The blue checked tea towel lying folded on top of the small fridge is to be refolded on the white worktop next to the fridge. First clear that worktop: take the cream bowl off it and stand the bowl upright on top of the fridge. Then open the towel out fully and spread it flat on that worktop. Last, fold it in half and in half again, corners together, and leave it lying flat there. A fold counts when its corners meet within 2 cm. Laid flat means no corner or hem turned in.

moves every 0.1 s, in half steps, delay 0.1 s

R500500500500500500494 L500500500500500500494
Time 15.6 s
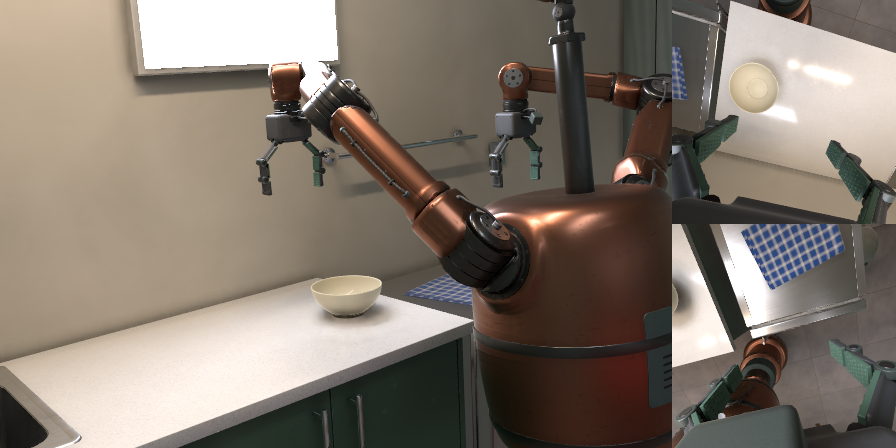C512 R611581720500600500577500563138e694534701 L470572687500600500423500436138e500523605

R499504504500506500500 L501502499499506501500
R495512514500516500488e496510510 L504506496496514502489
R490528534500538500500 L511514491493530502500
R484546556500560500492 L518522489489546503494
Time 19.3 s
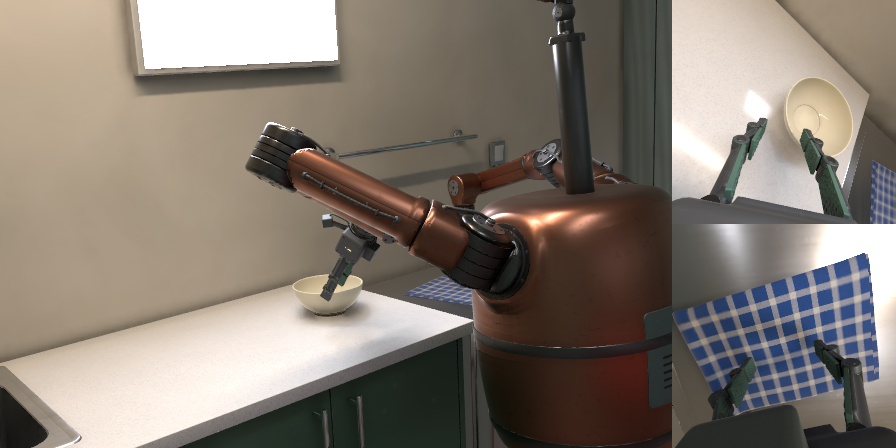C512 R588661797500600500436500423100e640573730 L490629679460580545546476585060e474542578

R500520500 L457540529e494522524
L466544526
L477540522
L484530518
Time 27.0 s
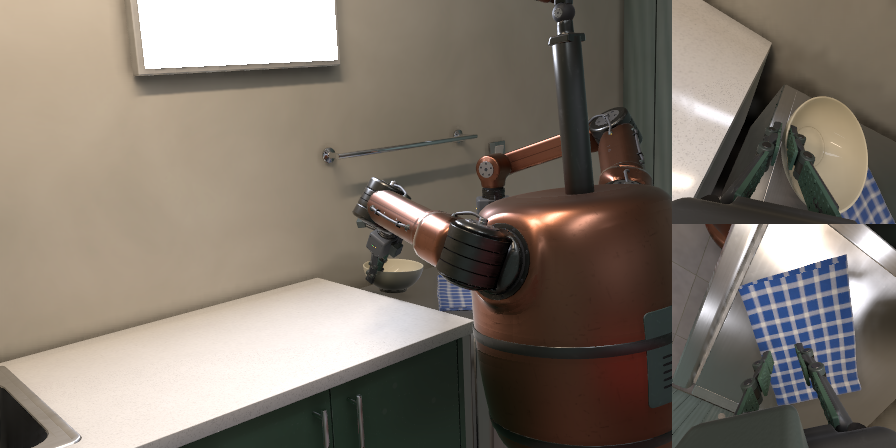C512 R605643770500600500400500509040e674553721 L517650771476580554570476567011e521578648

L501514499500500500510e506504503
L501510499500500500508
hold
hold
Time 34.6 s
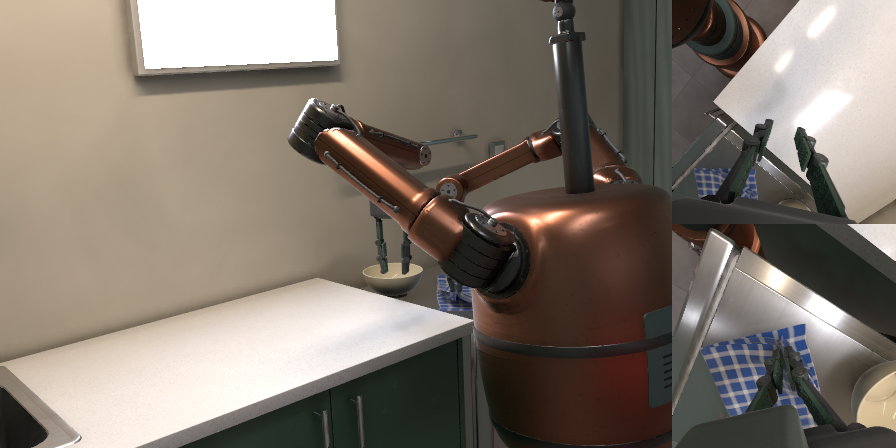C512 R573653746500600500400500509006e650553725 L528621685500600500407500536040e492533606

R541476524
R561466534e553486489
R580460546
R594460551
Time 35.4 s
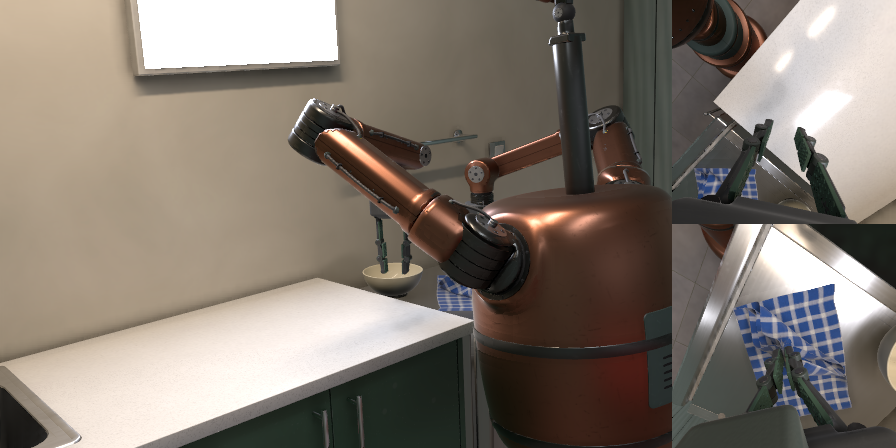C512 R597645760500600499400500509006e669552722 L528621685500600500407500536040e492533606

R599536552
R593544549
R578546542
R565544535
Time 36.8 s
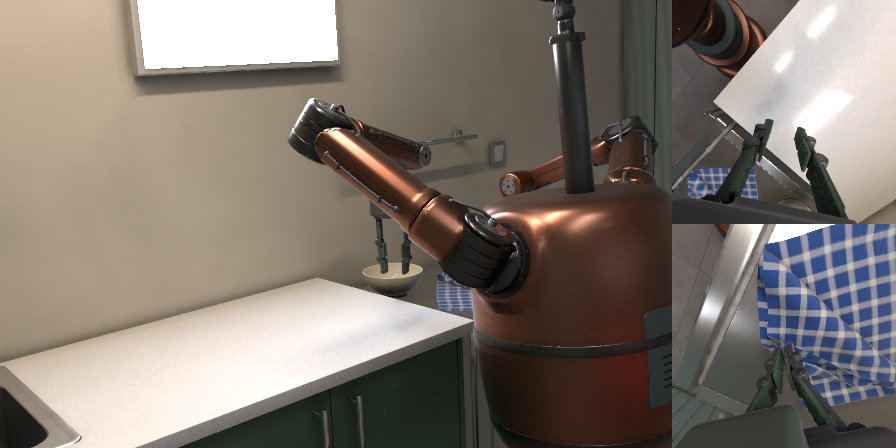C512 R623657775500600500400500509006e683559720 L528621686500600500407500536040e492533606

R503498500500500500533
R504498501
R506496503
R510488504
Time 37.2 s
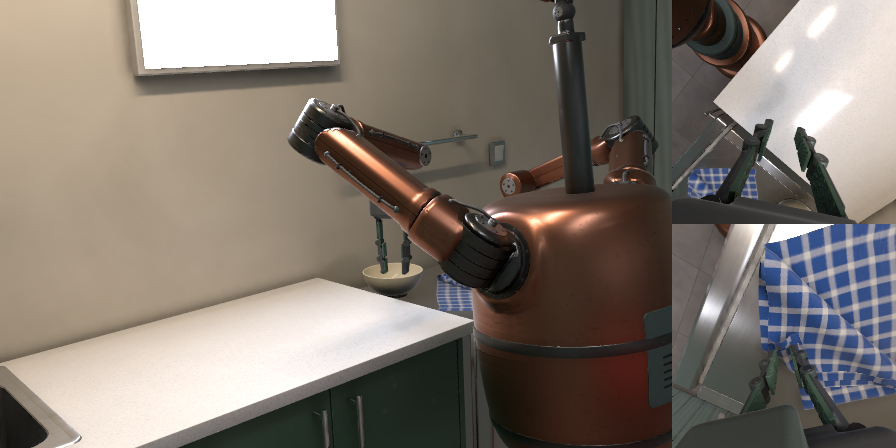C512 R623657775500600499400500509027e683559720 L528621686500600500407500536040e492533606

R513478506
R519462509501498501500
R520452510500492500500
R520454510500478500500
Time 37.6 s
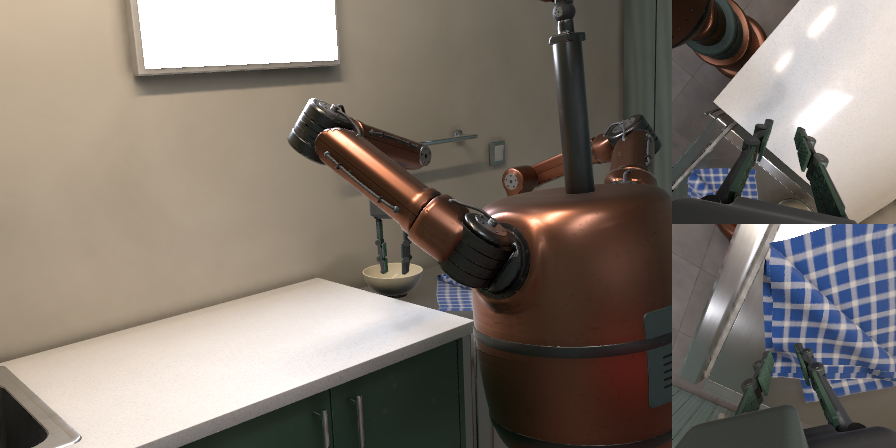C512 R626653776500600500400500509039e684559719 L528621686500600500407500536040e492533606

R515466508500460500500
R509486505500442500500
R504502501500428500500e500500500
R501512499500420500500
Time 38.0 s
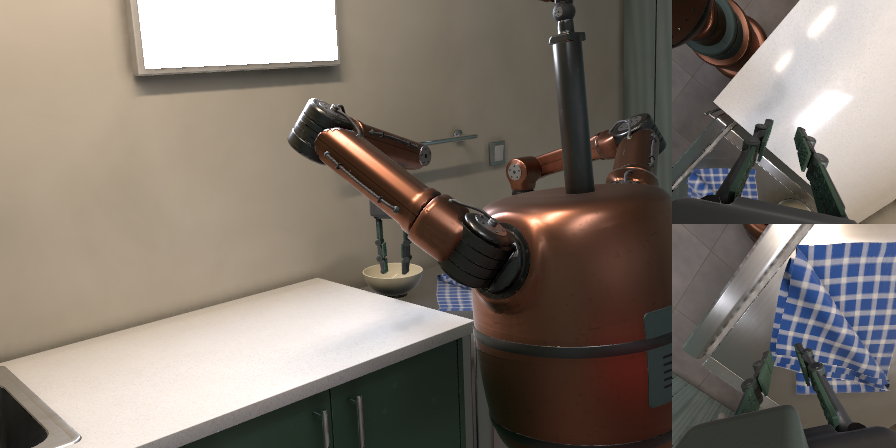C512 R628648777500600500401500484039e687558718 L528621685500600500407500536040e492533606

R499516499500418500500
R500518497500416500500
R501518499500418500500
R501516499500422500500
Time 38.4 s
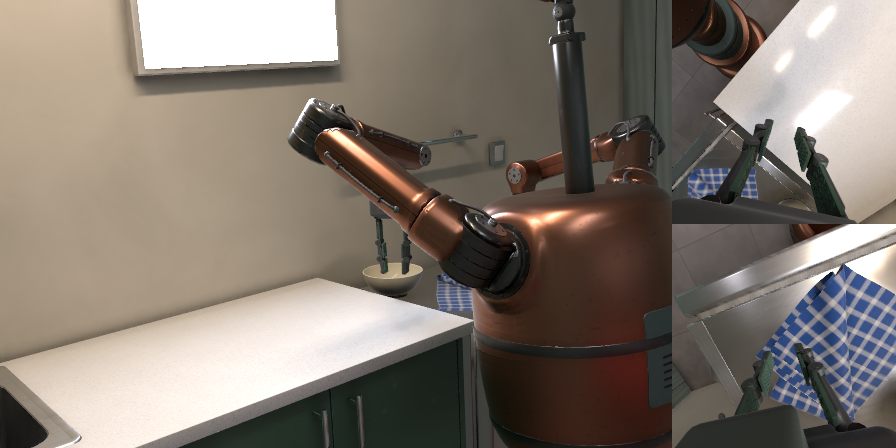C512 R628651777500600499421500439039e687559718 L528621685500600500407500536040e492533606

R499514499500430500500
R499510499500446500500
R499508499500462500500
hold
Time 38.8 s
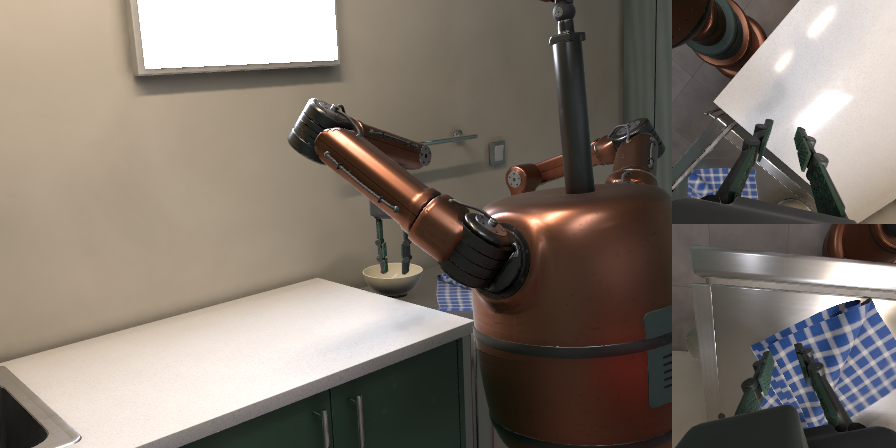C512 R628653777501600499451500413039e687561719 L528621686500600500407500536040e492533606

R500500500501492501500
hold
hold
hold
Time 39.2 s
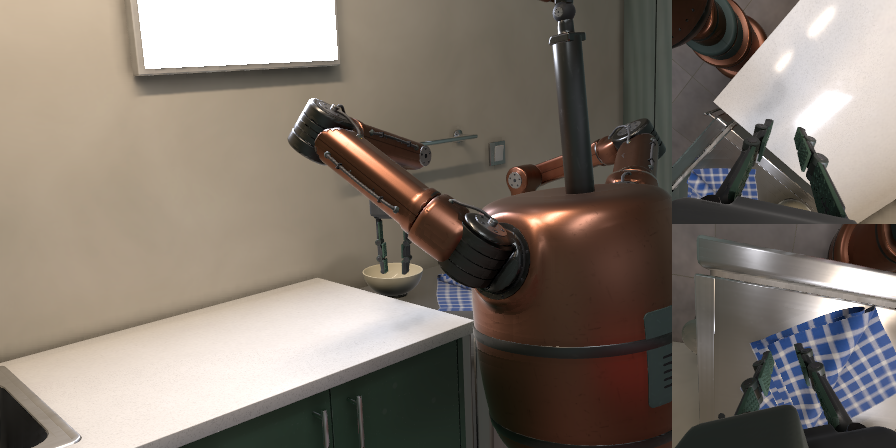C512 R628653777500600500456500410039e687561719 L528621686500600500407500536040e492533606

R502506513500498500483e486498506
R505512527500494500473
R511524550500488500500
R514532562500486500500
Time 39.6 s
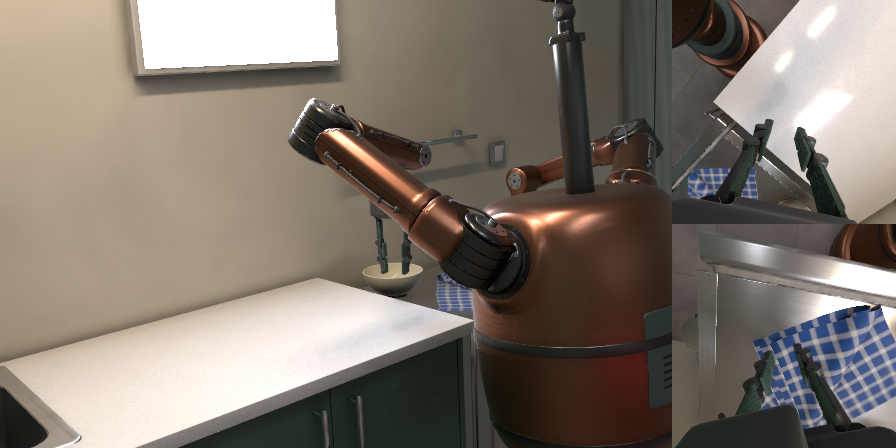C512 R629655780500600500458500409032e686561720 L528621685500600500407500536040e492533606

R514542556500488500500
R509546538500492500500
R504540520
R502530507
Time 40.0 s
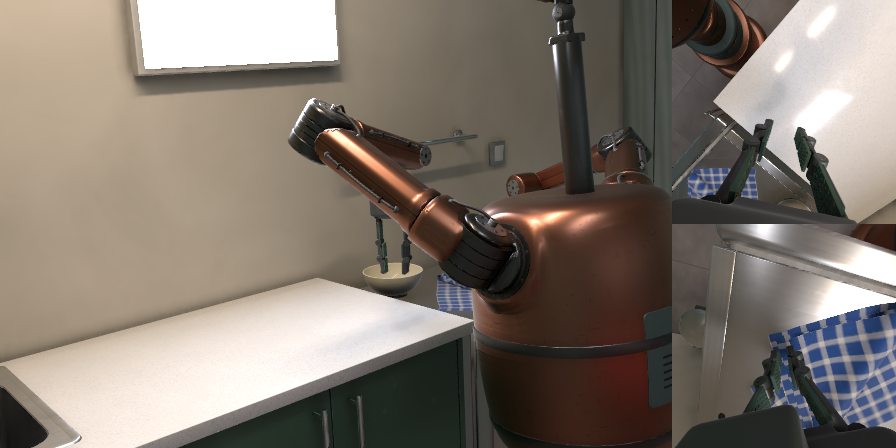C512 R631662789500600499464499407012e680566723 L528621686500600500407500536040e492533606

hold
hold
hold
hold
R500504494501498499513 L506504508500498500500
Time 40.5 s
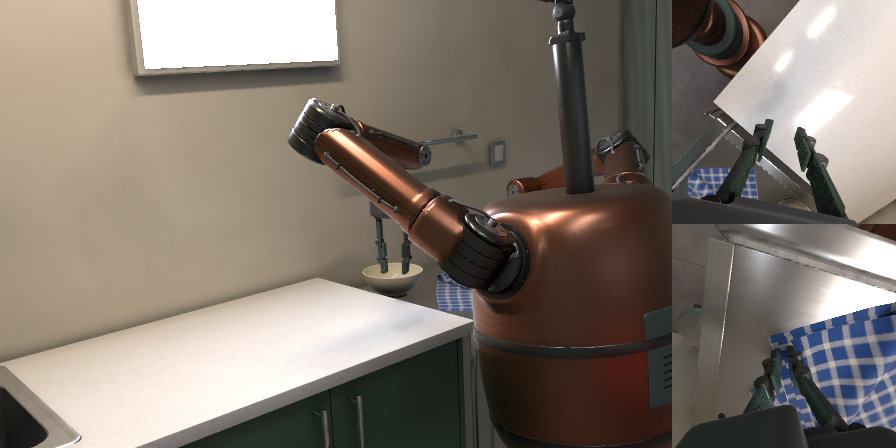C512 R631664790500600499464499407012e679568724 L528621685500600500407500536040e492533606

R497504489501498499527 L515508522501496499500
R495504485 L530518544501494499500e529506543
R493504480500500500535 L543524563504490498500
R493504480 L556532581506488500500
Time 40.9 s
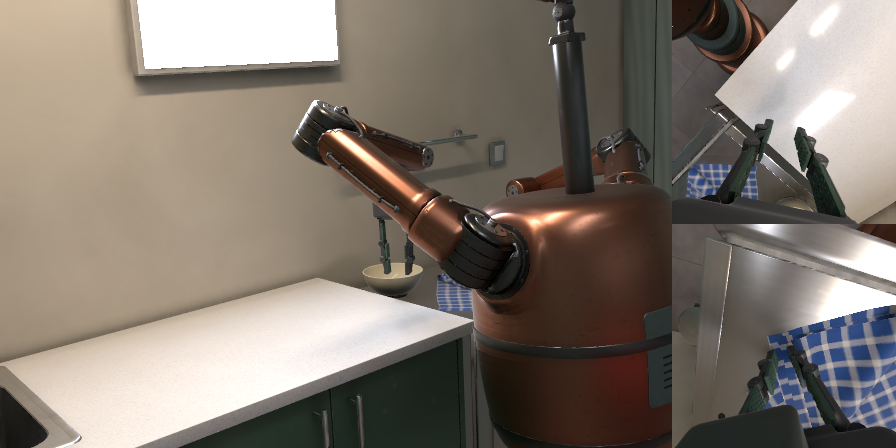C512 R630664788500600500465500406030e679567724 L531623690501600500406501533040e494534610

R495504479500500500531 L565538592507486498500
R493506480 L570542599507486498500e568534586
R493506480499500499526 L571542603507484498500
R493506480 L571540603508484500500
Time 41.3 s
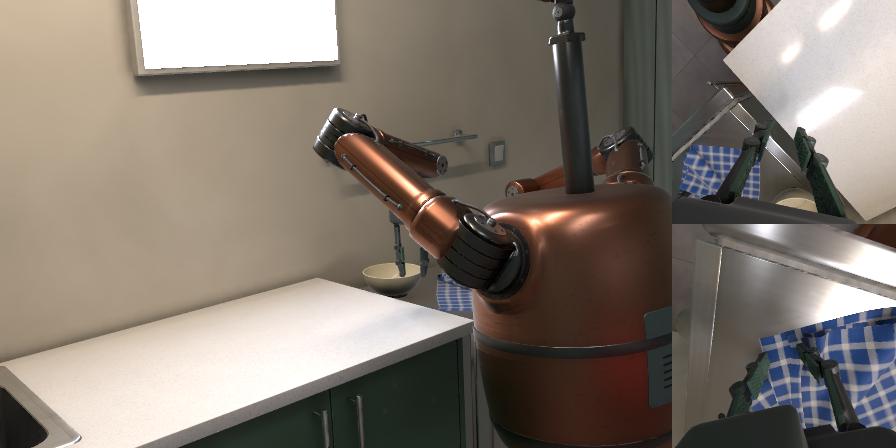C512 R629665785500600500465500406067e681566723 L542629706501600503403501525040e503539623

R495506479499500501521 L573542601508484500500
R492506479 L570542602510486498500e581554571
R492508479500502500515 L570544599510486498500e587558568
R493508480 L568550595508488500500e589566562
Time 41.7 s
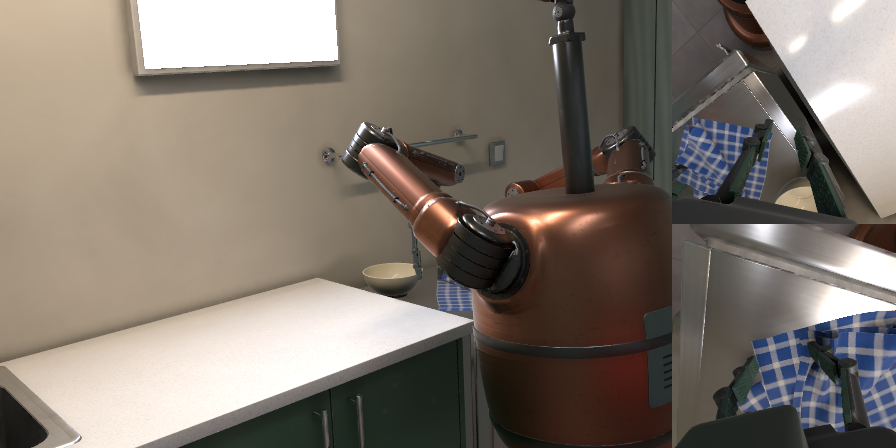C512 R627666782500600500465500406096e682566723 L554637724502600507401500516040e517548638

R495504485 L566560585507488498500e590572558
R497496489 L557568568506492500500
R498488493500500500490 L548570552
R504474498500500500490 L534558534
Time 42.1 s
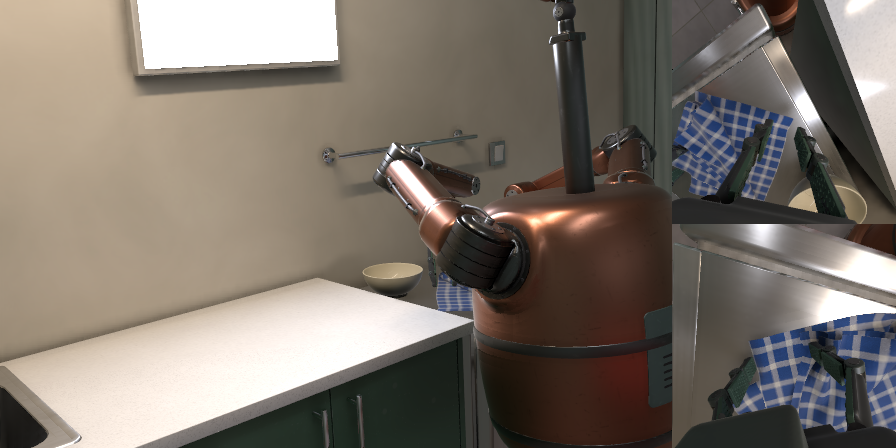C512 R627666779500600500465500406100e682565722 L565647738501600510401500510040e533560649

R507460504500500500490 L522542520
R516454509500500500490 L510522509
R522456515500500500460
R529466518500500500460
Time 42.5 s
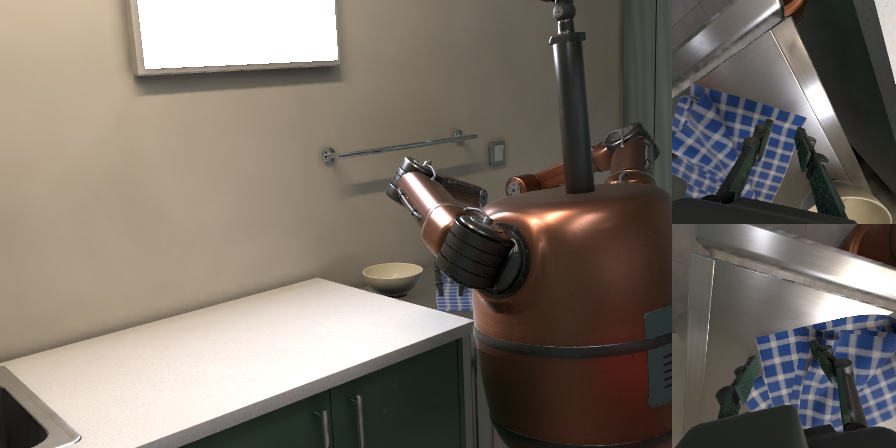C512 R628660780500600500465500406085e684564721 L569654742501599510400500510040e540569652

R529472518500500500460
R525482514499500499468
R516486509
R509494505
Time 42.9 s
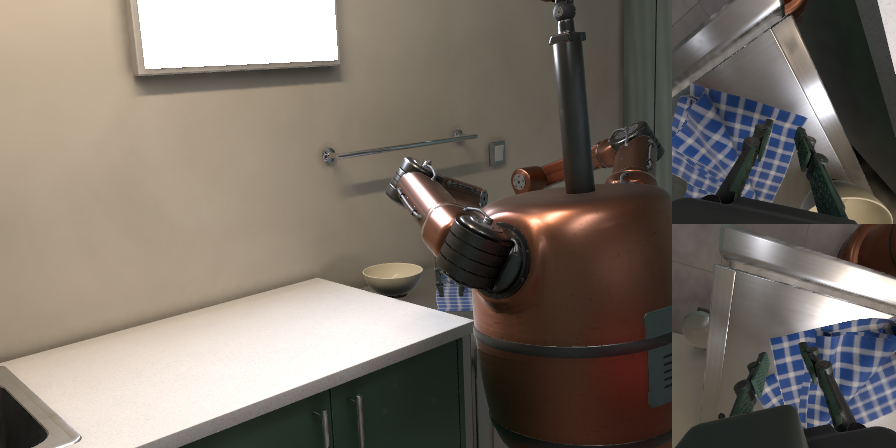C512 R633655784500600500465500407050e686563720 L569654742501599511400500510040e540569652

hold
R500498500
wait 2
R500510494501504501497 L497512500
R498524490501510501500 L496526502
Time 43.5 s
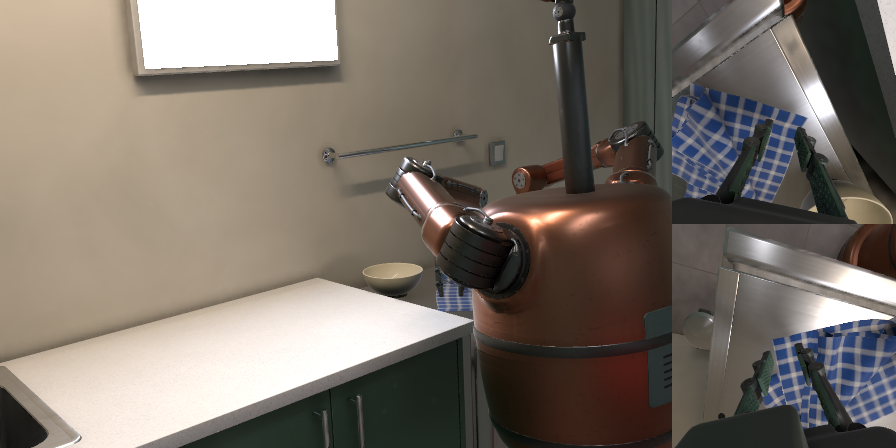C512 R634655784500600499465500406040e686563720 L569654742501599511400500510040e539569652

R498540485501516501500e501506501 L496544502501502499500
R496548483500518500500e497506503 L496552502
R497544489e493506505 L494546500
R497532494 L499534499
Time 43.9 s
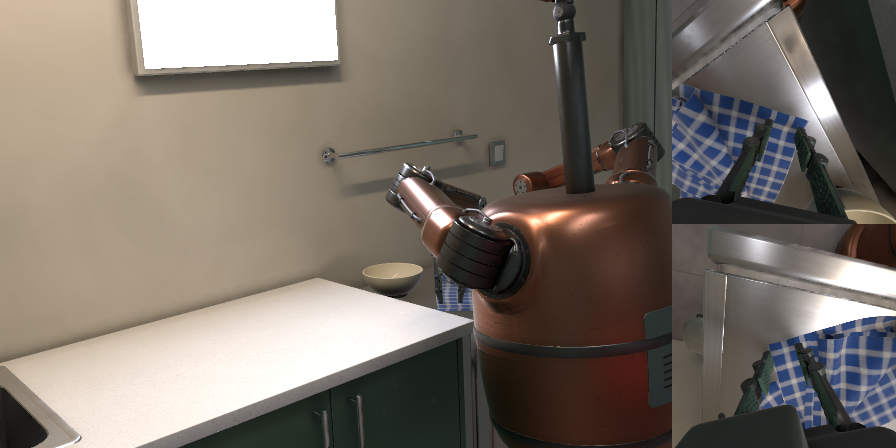C512 R634661782500600500458500409040e687564720 L568660742502599511401500510040e539572653

R500518497 L500518500
L501508499
L501508499500502500500
R500506500500500500500
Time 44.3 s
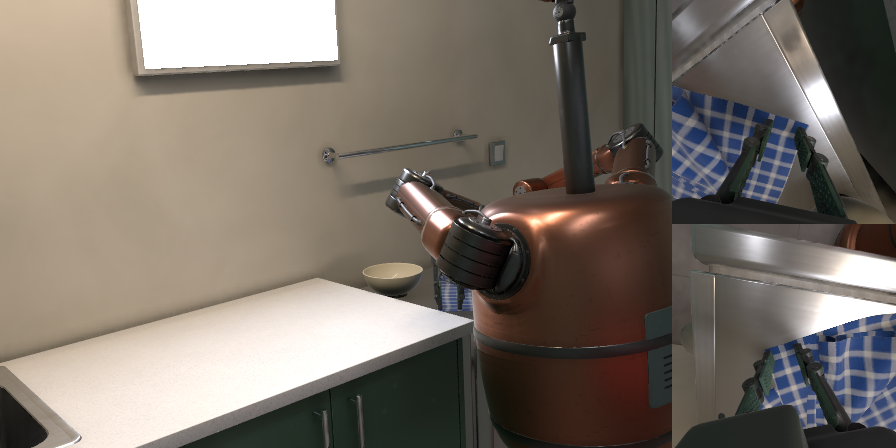C512 R633664781500600500455500411037e686565721 L568664742502599512401500511040e539575653

hold
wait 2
R500506497500500500490 L501508499500500500490
R500506497500500500490 L503508500500500500490
R498508496500500500490 L504508498500500500490
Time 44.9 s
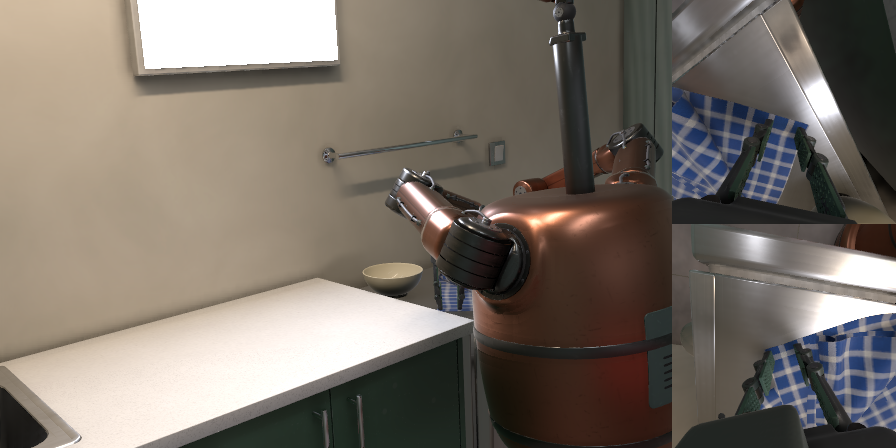C512 R633664781500600500455500411037e686565721 L568664742501599512401500511040e539575653

R498508496500500500490 L506508500500500500490
R498508496500500500490 L507508498500500500490
R500508497500500500490 L507508498499500499490
R501506496501500499491 L504508498499500499490e508496500
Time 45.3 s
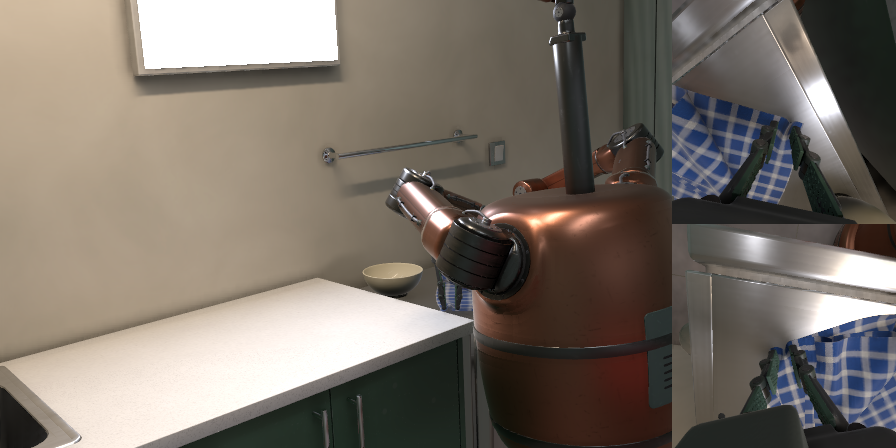C512 R633664781499600500455500411017e686565720 L568664742501599512401500511020e539575653

R501506496501500499493 L504508498500500500492e506496500
R501506496500500500494 L504508498500500500493
R500502497 L507504498
R498492496 L507494498
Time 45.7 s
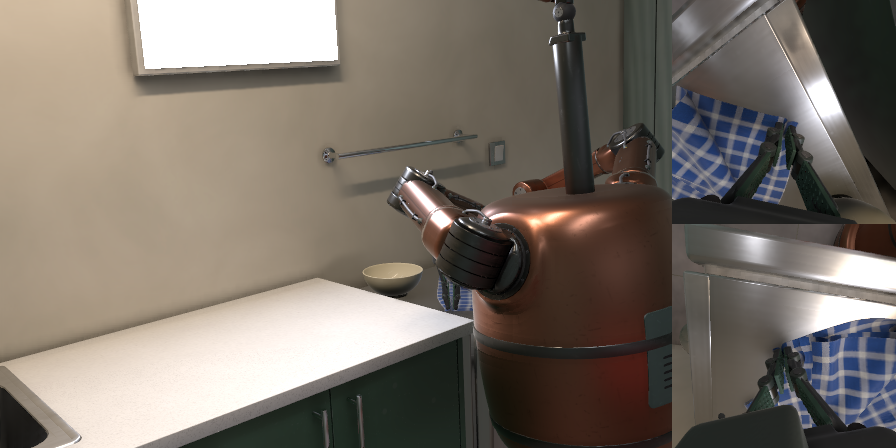C512 R632665780499600501455500411003e686564720 L569664742501599512401500511006e540574653

R498476496 L507478498500500500495
R497450494 L506452497
R498430493 L503432497
R498432493 L503434497
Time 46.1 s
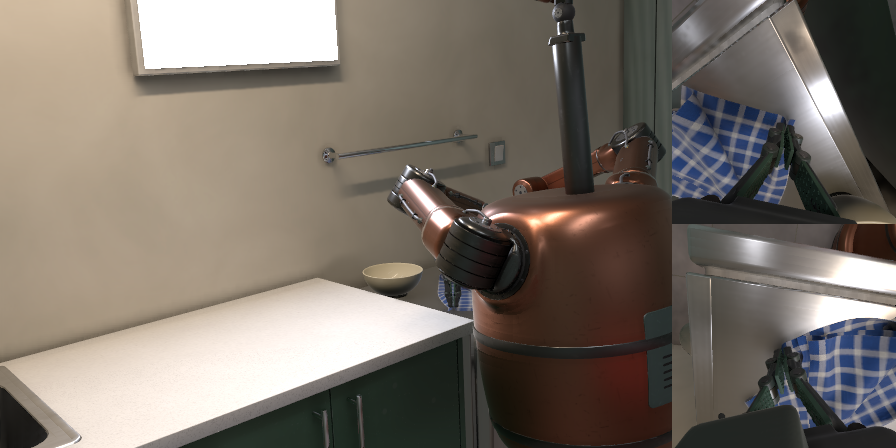C512 R632662780499600500455500411002e687563719 L570662742501599512401500511003e540572653

R498448496 L504448498
R499472499 L501472499
L500486500
hold
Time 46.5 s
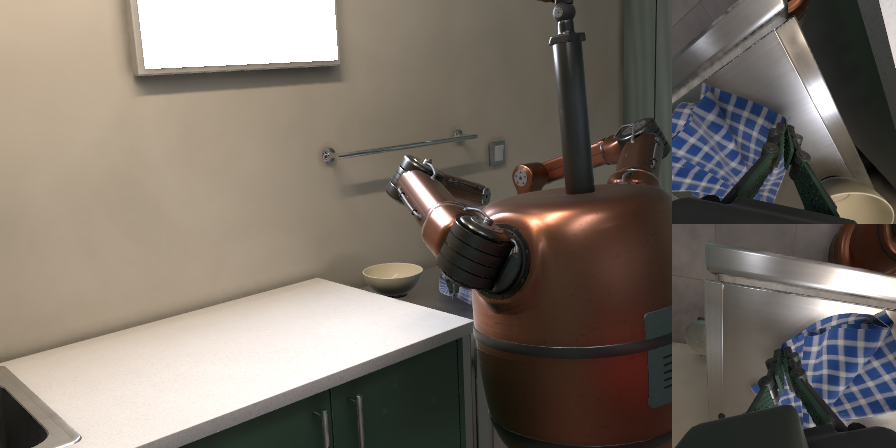C512 R632652779499600500455500411002e690561718 L571652742501599512401500511002e540567652

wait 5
L500500497
hold
hold
L499500499
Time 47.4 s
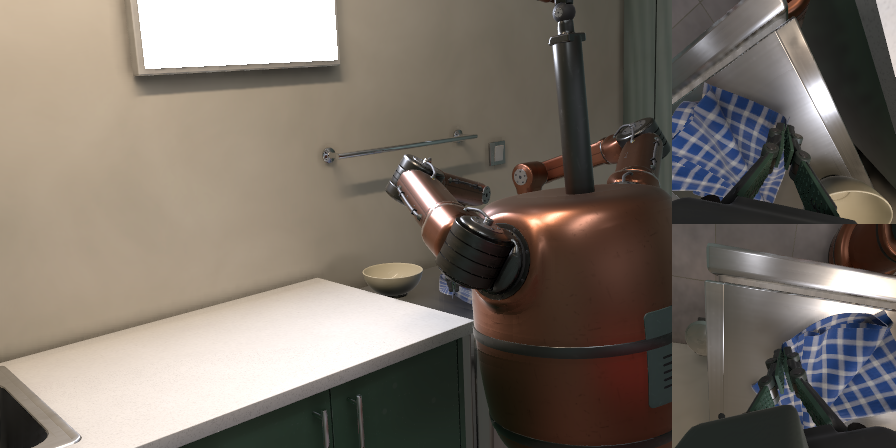C512 R632652779499600500455500411002e689561718 L571652742501599512401500511002e540567652

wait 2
R496484499501494499500 L494488492500502500500e496482496
R492464500503490500500 L488472484500504503500
R480428504507480501500 L476442470500510506500
R473398505509472502500 L465418455500514508500
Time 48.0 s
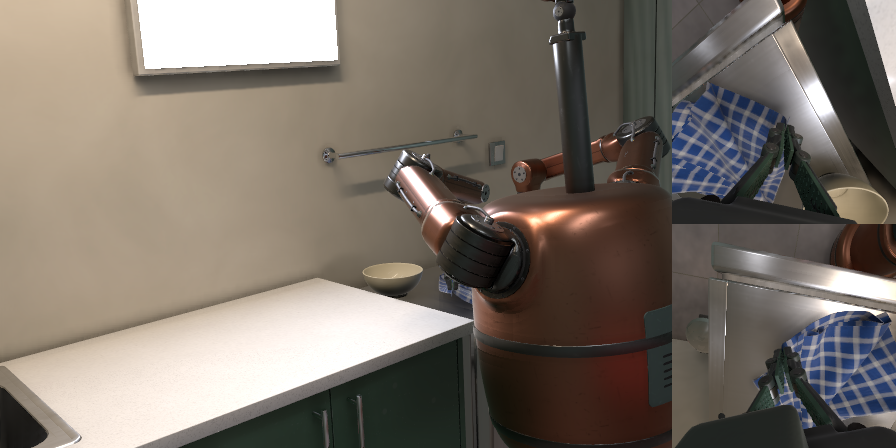C512 R631648779499600501458501409002e689560717 L570649741501599512401499512002e539565651

R465368509513464504500 L455394443502518510500e443402453
R459350509513458504500e497464486 L447380433501518511500e442396442
R458342510514456505500e491462489 L446374429499520513500e447396433
R457338512514456505500e483460492 L444370428501520514500
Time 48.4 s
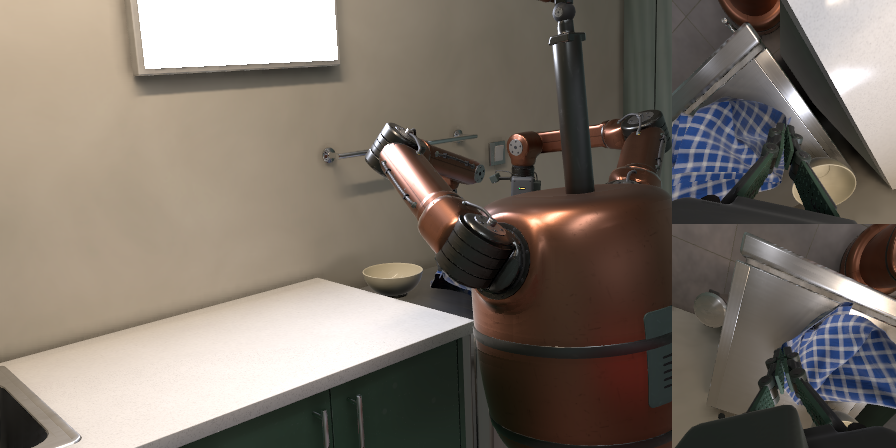C512 R625626781496600508479507403002e690555715 L562631731496599514403493522002e529549644

R457342512514456505500e477462495 L443372429501522514500
R455346508514456505500 L441374428501520514500
R452360497513460504500 L433382425501520514500
R447376484514466502500 L421390423501518514500e443436411
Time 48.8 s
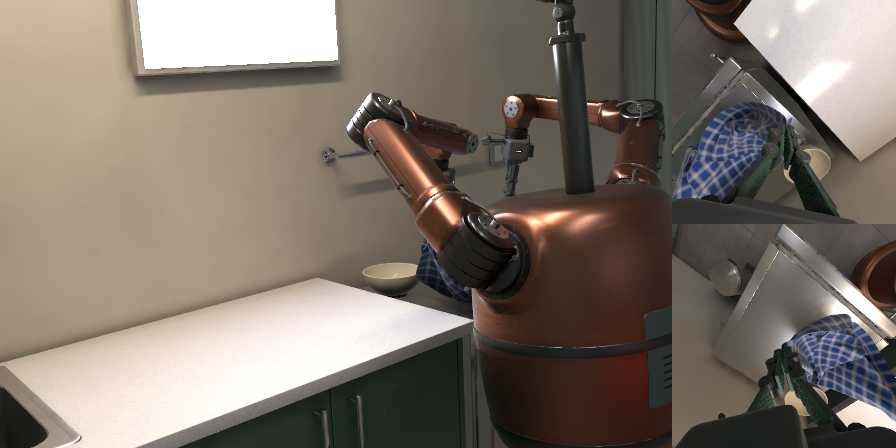C512 R618599783489598514505515401002e687549714 L552610719490598516407484534002e520533630

R442400466516472504500 L407406418502516513500e435444403
R437420451516478504500 L393416413503514514500e430452393
R433438439516482504500 L384426411505514513500e424462385
R432446435516484504500 L380430409506514514500e426472379
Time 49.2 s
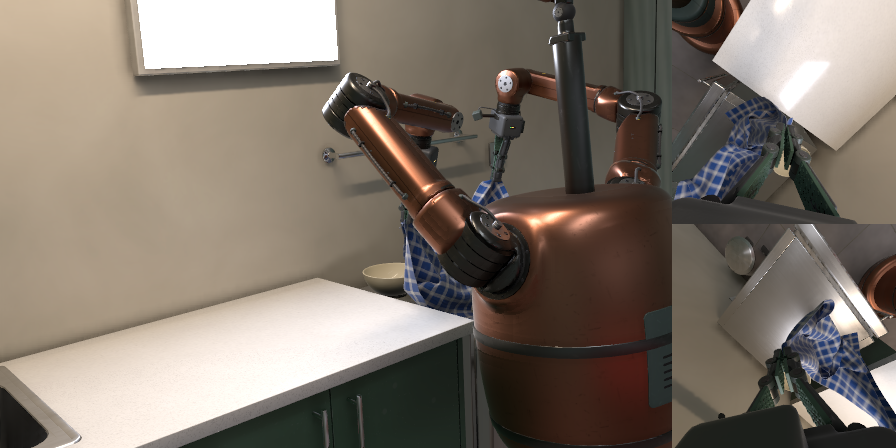C512 R608582777484597521520524405002e684543713 L537593704483597520413476542002e509523613

R430448434516484504500 L377434409506512514500e429482376
R430448431513484504500 L377434409506512514500e435492376
R430446431513484504500 L377434409506512514500e440500375
R432446432514486505500 L377432409506512514500e446506375
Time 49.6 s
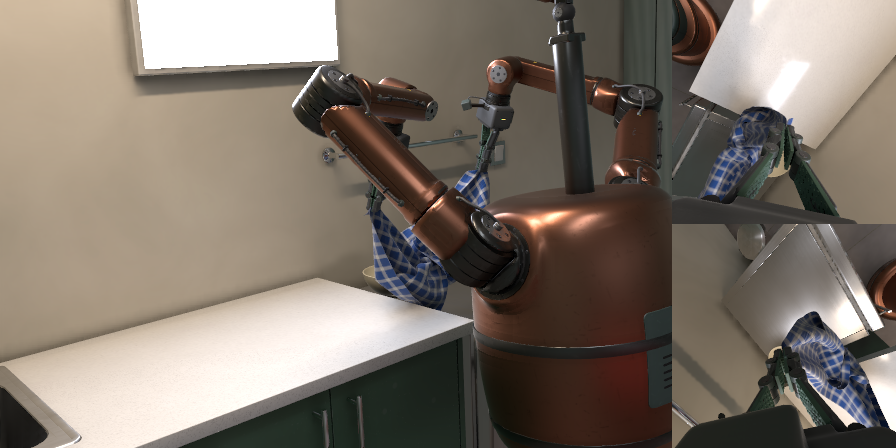C512 R596573765480594528529533410002e683539711 L515582688478594526418467548002e496519591

R432448432516486504500 L377434409506512514500e452514375
R432448432516484504500 L380434409506512514500e457520377
R430450431514484505500 L378434408505512515500e463526383
R432450432514484505500 L378434411506512514500e469532385
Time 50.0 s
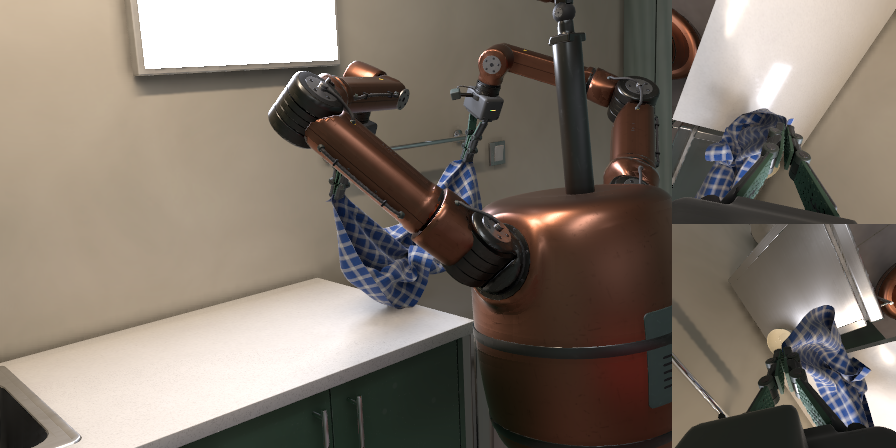C512 R584564753475591535536542416002e680535709 L494570672473591532425459552002e487521569

R432448432514484505500 L378432411506512514500e475536391
R432448432513484504500 L378434411506512514500e481538396
R432448432513484504500 L377432409508512515500
R429448433514486505500 L378434411508510515500
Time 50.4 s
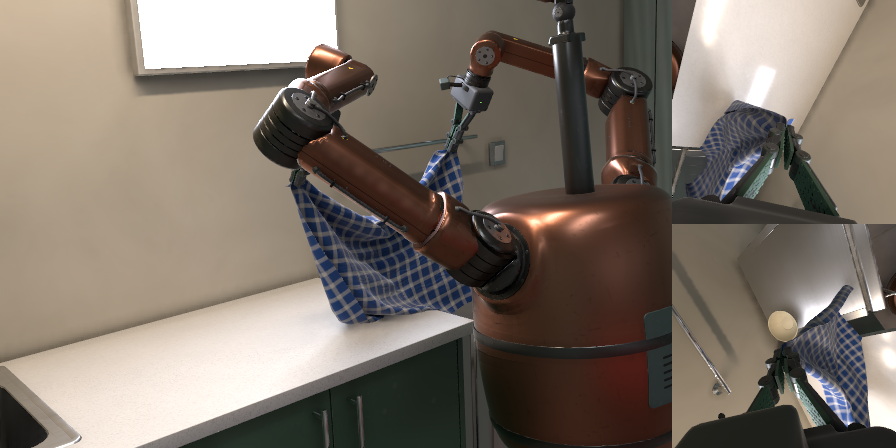C512 R572555741469587539542549424002e674529708 L473558657469587538433451556002e483527549

R425450437517486505500 L376436414508510515500
R418450442519488506500e445460480 L372442418509510517500
R406456449517490508500e435458479 L365448428511508518500
R392458455520492510500 L357456434512506519500
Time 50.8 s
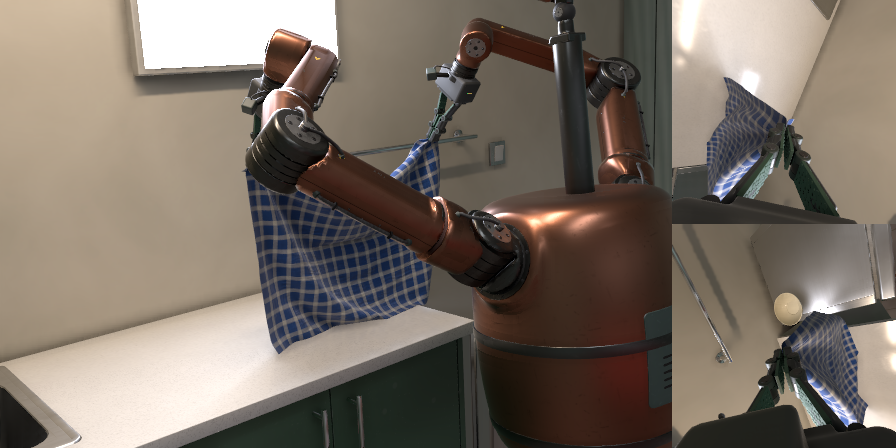C512 R559546731464581545546558433002e666523705 L451548642464582545441443557002e481535535

R382462463520494513500 L352460443515504519500
R377464466522494515500 L347464448517504520500
R374466469522496515500 L348466450518504522500e500528467
R374466472522496515500 L349466455519504523500e500520476
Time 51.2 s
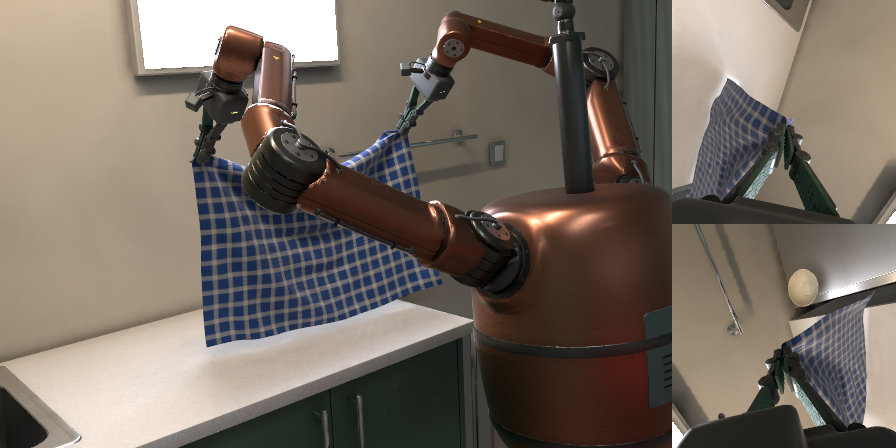C512 R538540724457573553544568442002e652517701 L426541631458574553450432554002e480541527

R381472489522496515500 L357470470518504522500
R387478511522496515500e420490475 L368478493517502520500
R399492546520498513500e430502488 L384490532516500518500
R409500576518498513500e436514502 L397500566515500516500
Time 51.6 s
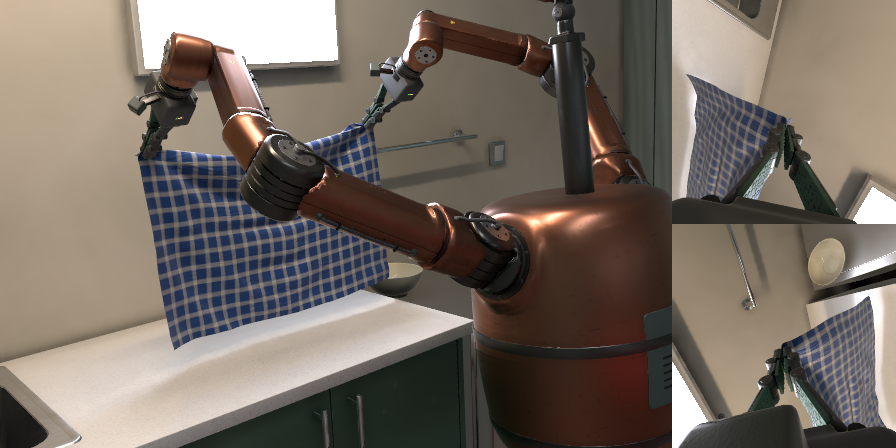C512 R517535722450562561539578452002e636513696 L401537626451563561459422548002e479544526

R417508597515500513500 L406506588516500515500
R421512604513500512500 L414510600515500513500
R428514602513500512500 L421512599513498512500
R436512594513500509500 L429510590512498511500
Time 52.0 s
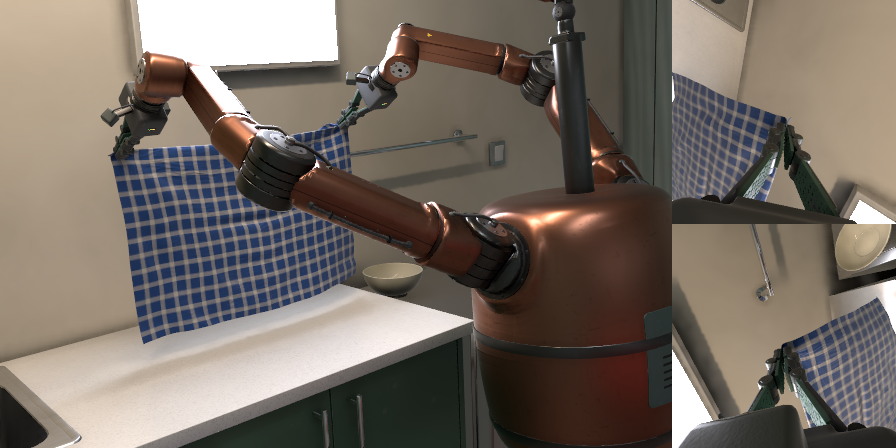C512 R502536737446554565534584459002e624517697 L384538640447554566466416541002e476542537

R452508573512500508500 L448508569510498509500
R470504551507500507500 L466502550e495502547
R489500527 L484500526507500504500e497496524
R499500513 Le499496510
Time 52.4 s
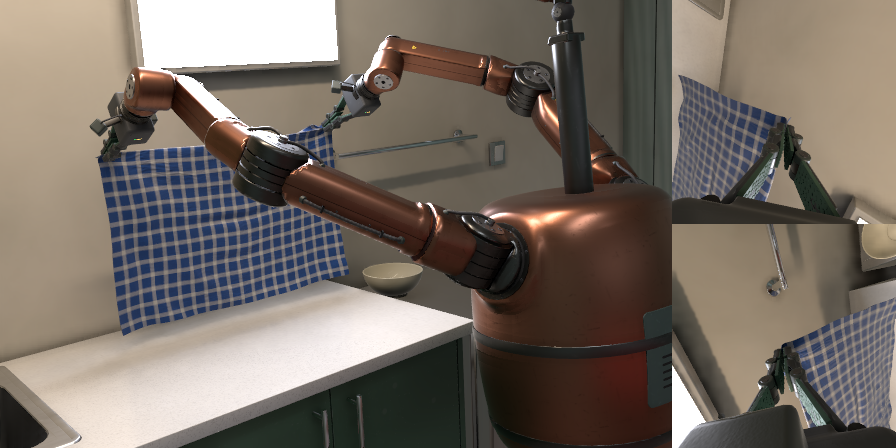C512 R493538748444548568530588463002e616522699 L374540651444548568469412537002e473543550

R503498506 L502498504501500501500
hold
hold
hold
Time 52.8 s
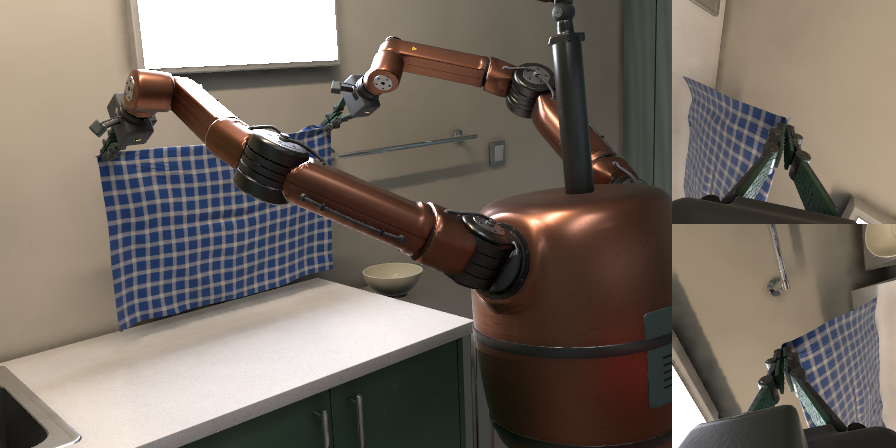C512 R493538749444547568530588464002e615523699 L374539652444547568470412536002e473542551

hold
R504500501
R504500501 L504496498
hold
